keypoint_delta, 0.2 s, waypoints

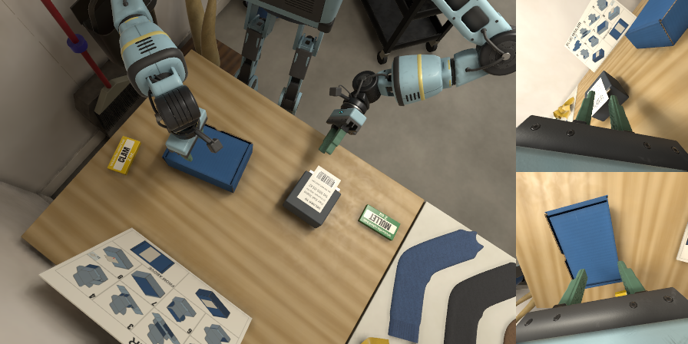R -130 799 301, 1 100 0, -39 0 -92, 56. L 230 856 320, -55 23 -81, -24 88 41, 26. Base. Camera 1766, 4 96 28, 100 -4 0

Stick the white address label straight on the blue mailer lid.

R500500500 L515507491506504498494499504
